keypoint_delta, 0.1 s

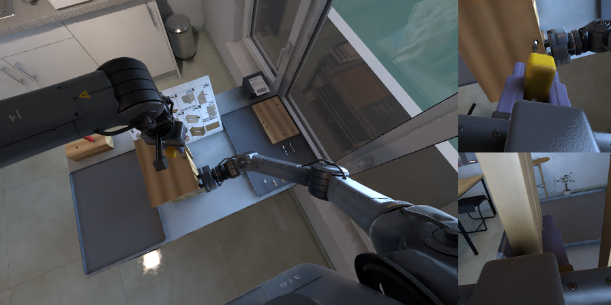R -174 774 121, -92 0 -38, -38 0 92, 20. L -157 535 202, 0 100 1, 100 0 -7, 26. Base. Camera 966, 0 94 33, 100 0 0

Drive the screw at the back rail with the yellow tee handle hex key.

R500500499492500518507500482 L500506500474500499526500497 B500500500
